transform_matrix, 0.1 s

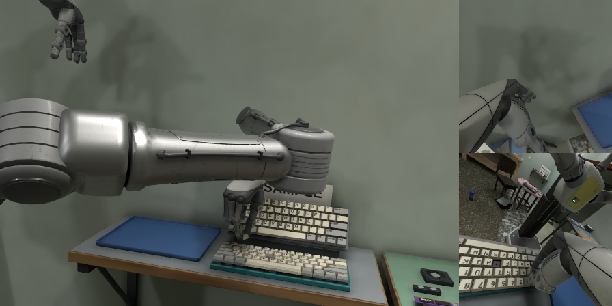R 523 -500 69, 1 1 -100, -76 65 0, 3, tips 16 37 134, 17 65 135, 7 47 76, -11 44 67. L 584 -67 441, 0 0 -100, -100 0 0, 104, tips 9 10 133, 25 -112 135, 6 -113 135, -11 -113 131. Base. Camera -398 -496 407, 98 4 -17, 5 -100 6
right matrix: -0.647 -0.762 0.014 0.523 -0.762 0.647 0.013 -0.500 -0.019 -0.002 -1.000 0.069; gripper: 0.003; thumb: 0.016 0.037 0.134; index: 0.017 0.065 0.135; middle: 0.007 0.047 0.076; ring: -0.011 0.044 0.067
left matrix: 0.000 -1.000 -0.002 0.584 -1.000 0.000 0.002 -0.067 -0.002 0.002 -1.000 0.441; gripper: 0.104; thumb: 0.009 0.010 0.133; index: 0.025 -0.112 0.135; middle: 0.006 -0.113 0.135; ring: -0.011 -0.113 0.131
base: 0.000 0.000 0.000

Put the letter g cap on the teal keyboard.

right matrix: -0.420 -0.908 -0.001 0.502 -0.908 0.420 0.003 -0.535 -0.002 0.002 -1.000 0.065; gripper: 0.000; thumb: 0.016 0.038 0.133; index: 0.017 0.063 0.135
left matrix: 0.000 -1.000 -0.003 0.584 -1.000 0.000 0.002 -0.068 -0.002 0.003 -1.000 0.441
